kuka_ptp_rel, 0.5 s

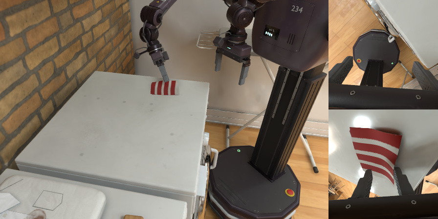R joints -49 104 29 104 -55 36 148, 403 -319 884, -6 56 -83, -52 -72 -45, 40. L joints 124 5 -100 118 -67 26 -155, 303 -53 1000, 0 0 -100, 0 -100 0, 110. Torso joints 702. Camera 932 479 1436, -43 -67 -60, -84 55 0

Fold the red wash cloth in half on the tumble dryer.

R: PTP_REL {A1 15.03, A2 -1.78, A3 -1.58, A4 1.58, A5 -20.38, A6 -0.34, A7 -2.03}
L: PTP_REL {A1 -0.10, A2 0.19, A3 -0.16, A4 0.05, A5 0.08, A6 -0.11, A7 -0.17}
